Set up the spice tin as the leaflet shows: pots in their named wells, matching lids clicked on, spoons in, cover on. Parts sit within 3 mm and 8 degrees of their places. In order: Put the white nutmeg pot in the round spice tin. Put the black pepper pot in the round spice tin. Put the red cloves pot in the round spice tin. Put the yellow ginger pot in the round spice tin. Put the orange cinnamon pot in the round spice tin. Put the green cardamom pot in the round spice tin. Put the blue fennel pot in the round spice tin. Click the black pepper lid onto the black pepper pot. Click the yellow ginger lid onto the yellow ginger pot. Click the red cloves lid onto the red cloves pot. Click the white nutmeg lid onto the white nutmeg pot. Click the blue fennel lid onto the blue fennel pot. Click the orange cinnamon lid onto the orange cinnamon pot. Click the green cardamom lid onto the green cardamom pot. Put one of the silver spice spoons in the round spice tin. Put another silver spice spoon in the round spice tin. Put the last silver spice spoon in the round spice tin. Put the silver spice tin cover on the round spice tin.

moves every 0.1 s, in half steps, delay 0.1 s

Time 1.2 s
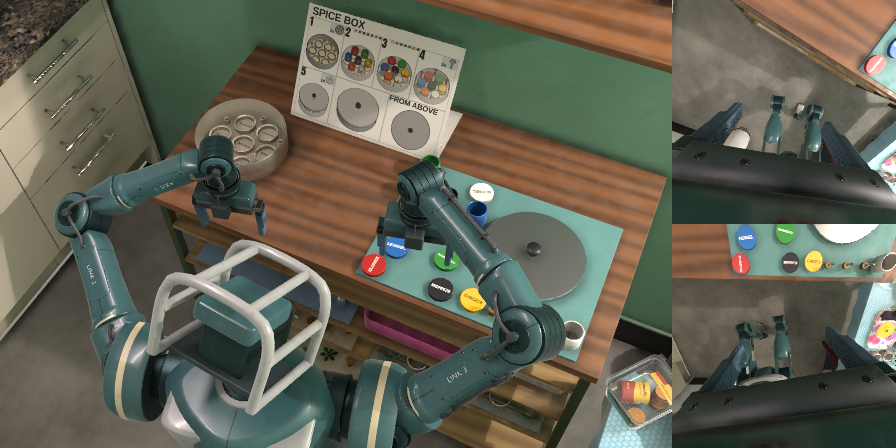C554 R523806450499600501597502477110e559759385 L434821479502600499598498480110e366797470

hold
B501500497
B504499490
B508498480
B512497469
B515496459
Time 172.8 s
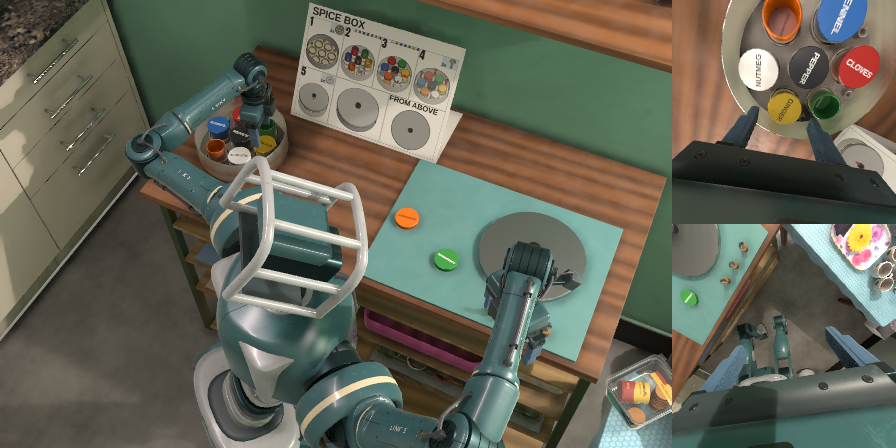C554 R561805410500600502542502409110e532758341 L441864578501600502519498598068e385820530

L587500450498478500496
L587500450500478498497
L585504448500478498500
L587506446500478500500
L587508448500478500500
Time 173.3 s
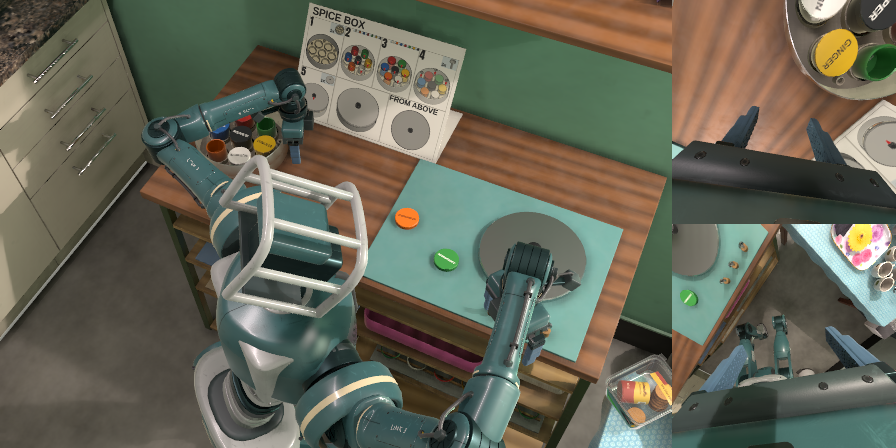C554 R561806410500600502542502409110e532758341 L463864566501600502501498600068e393818538

L589510450500478498500
L587510450498478498500
L585508448498478500500
L583506450500478500500
L583508450500478498505
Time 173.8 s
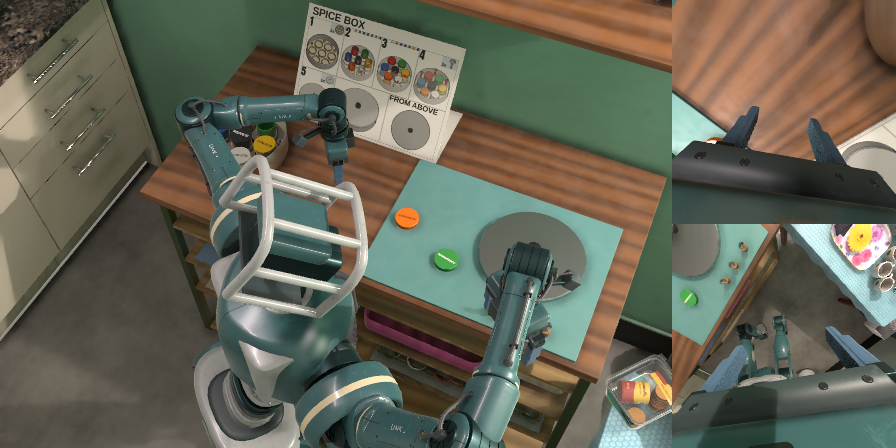C554 R561806410500600502542502409110e532758341 L486866552500600502481498598068e411816549

L583510450500478498500
L585512450500478500500
L587514448500480500497
Re500502500 L585514448500480498500e599496509
L579512453500480498500
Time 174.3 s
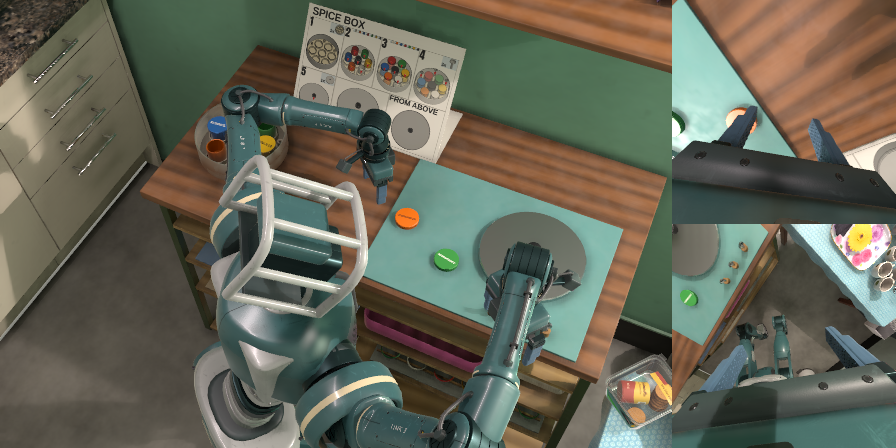C554 R561806410500600502542502409110e532758341 L509869538500600502462498592070e436816556

L569512459500482500500
L552520470500486500500
L537526479500490498500
L519524491
L506520498
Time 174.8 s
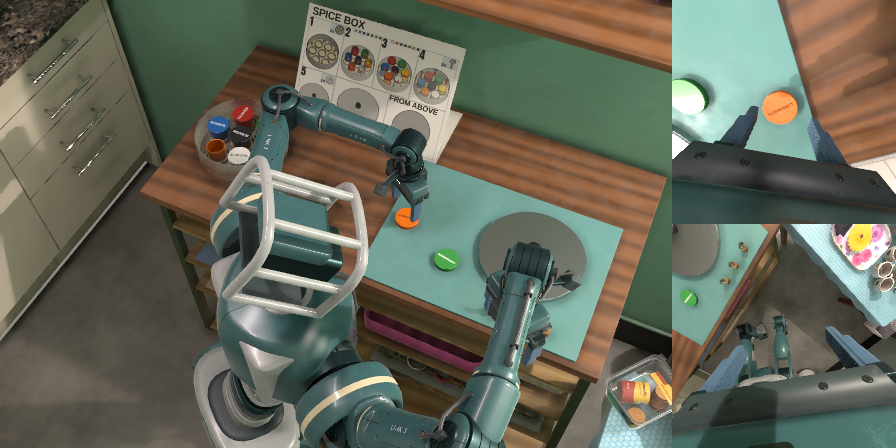C554 R561806410500600502542502409110e532758341 L525874528499600502448498586070e455816556

L500512500
hold
hold
hold
L500506500
L500514500500500500497
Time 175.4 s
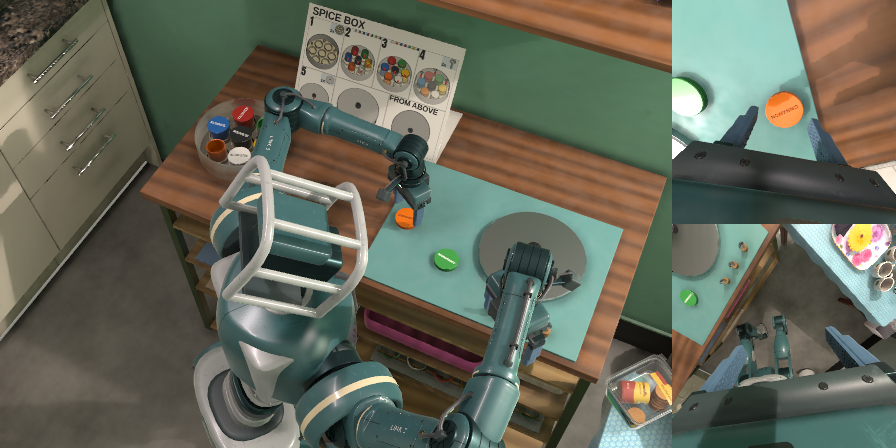C554 R561806410500600502542502409110e532758341 L526877528500600502448498585070e456817556

L500524500500500500507
L500530500
L498526500
L498518502
L500508502
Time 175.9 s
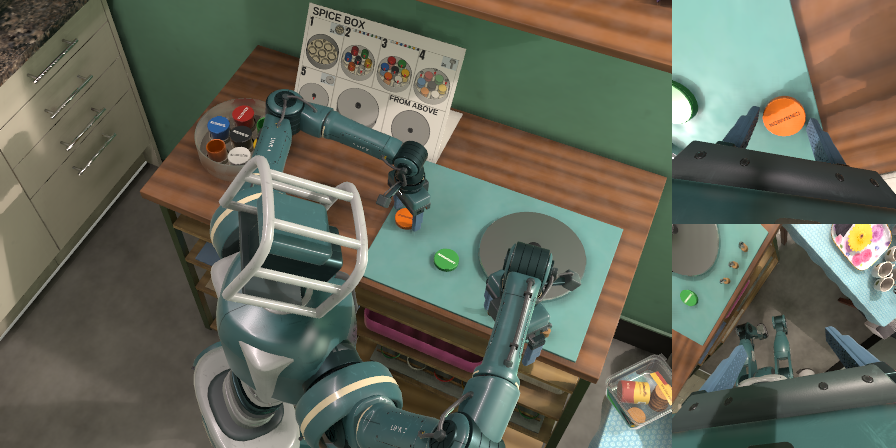C554 R561806410500600502542502409110e532758341 L526883528500600502448498585067e456819556

hold
hold
L500500500500500500460
L500500500500500500460
L500500500500500500460
L500500500500500500460
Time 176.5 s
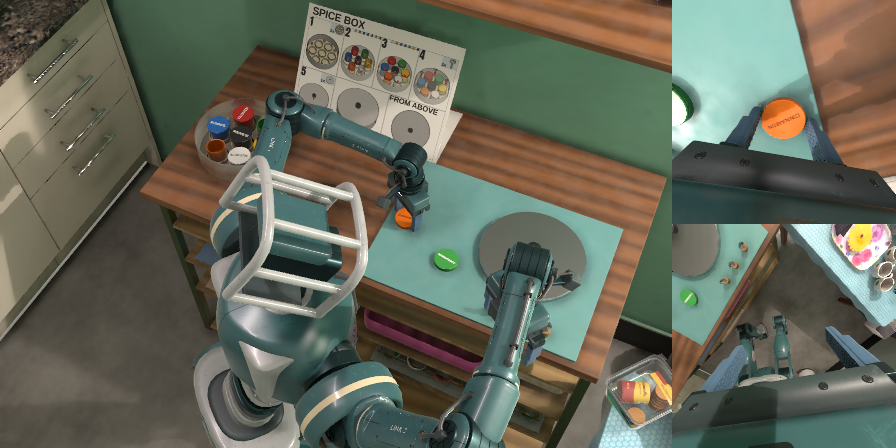C554 R561806410500600502542502409110e532758341 L526884528500600502448498585057e456820556

L500500500500500500490
L500500500500500500490
L500500500500500500490
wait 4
L500490500
L498480500
L498466500
L500454500
